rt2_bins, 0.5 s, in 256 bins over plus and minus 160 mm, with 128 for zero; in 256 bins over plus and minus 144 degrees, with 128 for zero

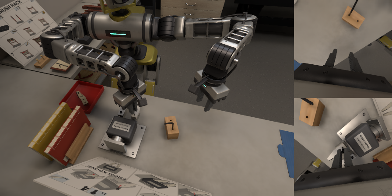R 418 127 112, 0 0 -100, 84 -54 0, 9. L 381 388 151, 0 -1 -100, -84 -54 0, 38. Base. Camera 774 269 638, -62 -14 -77, -18 98 -4

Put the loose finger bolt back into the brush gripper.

0 128 129 119 128 128 132 255 128 128 128 128 128 128 168 128 128 128
